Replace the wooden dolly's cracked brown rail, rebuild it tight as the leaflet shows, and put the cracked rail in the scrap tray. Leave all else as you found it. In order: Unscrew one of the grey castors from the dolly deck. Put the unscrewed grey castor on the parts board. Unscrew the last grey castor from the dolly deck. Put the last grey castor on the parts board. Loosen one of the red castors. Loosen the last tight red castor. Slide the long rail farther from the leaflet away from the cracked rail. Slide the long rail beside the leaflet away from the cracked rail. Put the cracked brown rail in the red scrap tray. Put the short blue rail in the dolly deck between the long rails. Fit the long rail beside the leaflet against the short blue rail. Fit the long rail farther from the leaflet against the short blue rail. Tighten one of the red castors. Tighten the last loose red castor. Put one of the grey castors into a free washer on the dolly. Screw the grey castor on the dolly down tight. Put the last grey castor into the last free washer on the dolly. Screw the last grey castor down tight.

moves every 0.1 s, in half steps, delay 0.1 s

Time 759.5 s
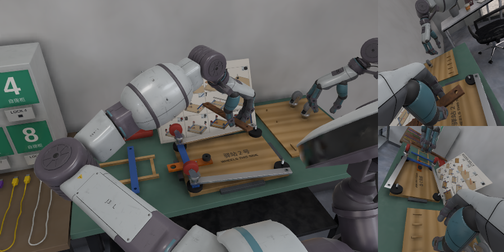C535 R622655494500600500404500527039t521528653i530587655m506587654e716613403 L534641458497600504415500447019t521463653i529423654m506423655e426622379

L430496495500484500500
L432496498500484500500
L434500498499484502500
L434500498499482502500
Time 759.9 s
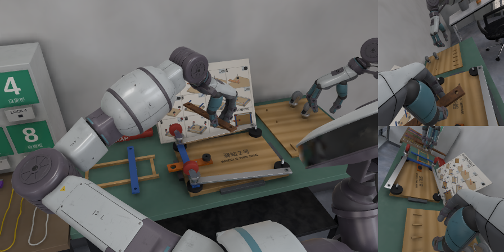C535 R622654494500600500404500527039t521528653i530587655m506587654e716613403 L518640456497600504423500437019t521463653i530424655m506423654e418622367

L435498501502480501500e474494454
L432496502502480501500
L432498502499480502500
L434502504499480502500
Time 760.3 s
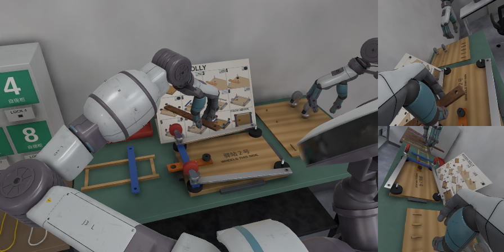C535 R622654494500600500404500527039t521528653i530587655m506587654e716613403 L506640457496600504431500428019t521463653i530424655m506423654e414621360

L432500508500478500500
L432498510502478501500
L432500510501478503500e483494466
L433500513501476503500
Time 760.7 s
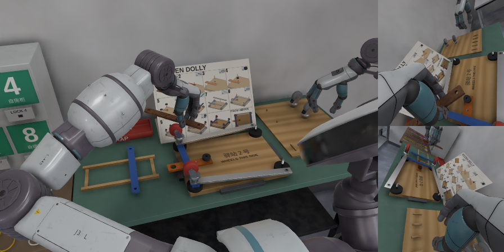C535 R622654494500600500404500527039t521528653i530587655m506587654e716613403 L490640458496600503444500417019t521463653i530424655m506423654e409621351

L433500515500476500500
L434498517500476500500
L433500519499474502500
L437500520501474503500e496490486
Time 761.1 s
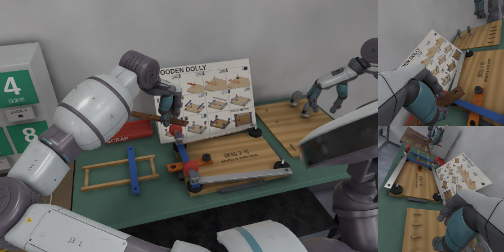C535 R622654494500600500404500527039t521528653i530587655m506587654e716613403 L476641462496600502459500409019t521463653i530424655m506423654e408621347

L438502523501474503500
L440504525501474503500
L439508527500474500500
L440506532502476501500
